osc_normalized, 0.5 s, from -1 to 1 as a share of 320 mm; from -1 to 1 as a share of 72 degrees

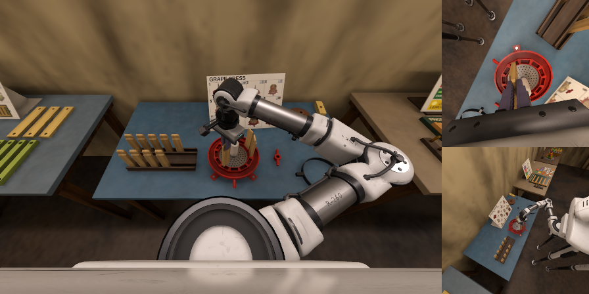R 590 -20 992, 0 0 -100, 70 72 0, 7. Base. Head 0 54. Camera 243 0 1465, 58 0 -81, 0 -100 0

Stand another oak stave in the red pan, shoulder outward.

[0.088, -0.310, -0.016, -0.002, 0.002, 0.160, 1.00, 0.000, 0.000, 0.000, 0.000, 0.000]
